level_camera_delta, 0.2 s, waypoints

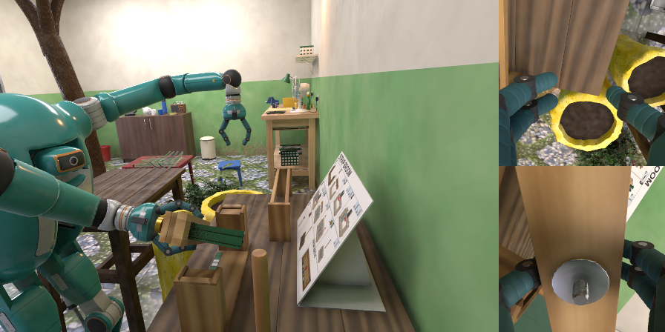R -150 326 615, 98 21 -8, 22 -84 49, 53, tips 0 -36 145, 12 34 146, -12 34 146. L -64 221 1125, 0 100 0, -100 0 -2, 46, tips 0 32 145, 12 -31 146, -12 -31 146. Base. Camera 504, -2 28 96, 100 6 0

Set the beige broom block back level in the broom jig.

R498478499502502505485t500538486i500472492m500471491 L500500500500501500501t500500500i500499500m500500500 B500500500
